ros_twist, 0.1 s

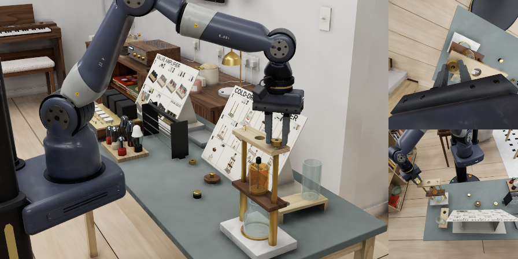R 366 -441 323, 0 -1 -100, -43 90 -1, 27. Base. Camera -497 -1098 762, 63 69 -36, 73 -68 -2

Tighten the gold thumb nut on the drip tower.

twist: {linear: {x: 0.000, y: 0.000, z: 0.000}, angular: {x: 0.00, y: 0.00, z: -1.48}}
gripper: {position: 0.023}
cmd_vel: {linear: {x: 0.000, y: 0.000}, angular: {z: 0.00}}
